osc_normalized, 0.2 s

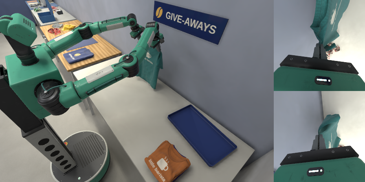R 873 -139 436, 44 0 -90, -90 0 -44, 2. L 870 89 432, 44 1 -90, -90 -1 -44, 2. Base. Camera 112 -840 950, 44 58 -69, 79 -61 0

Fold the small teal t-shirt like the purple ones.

[0.000, 0.000, 0.000, 0.000, 0.000, 0.000, 0.92, 0.000, 0.000, 0.000, 0.000, 0.000, 0.000, 1.00, 0.000, 0.000, 0.000]
